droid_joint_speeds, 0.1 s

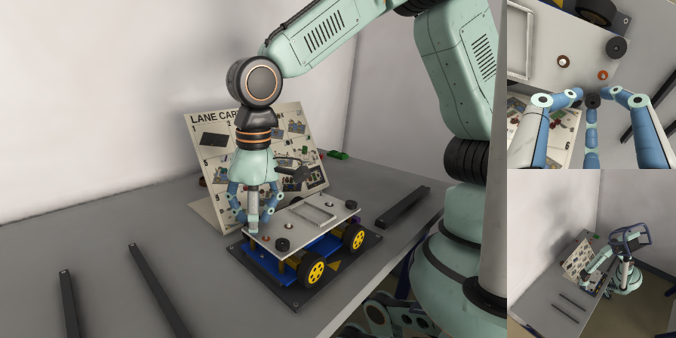R joints -62 20 100 -12 56 -10, 220 424 93, 0 0 -100, 19 98 0, 31, tips 0 -23 146, 20 12 146, -20 12 146. Torso joints 165. Base. Camera -94 687 360, 71 -60 -37, -64 -77 0

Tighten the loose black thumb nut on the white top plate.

[0.01, 0.03, -0.03, 0.00, 0.03, -2.24, 0.78, 0.000, 0.000, 0.000, 0.000, 0.000, 0.000, 0.000, 0.000, 0.000, 0.000, 0.000, 0.000, 0.00]
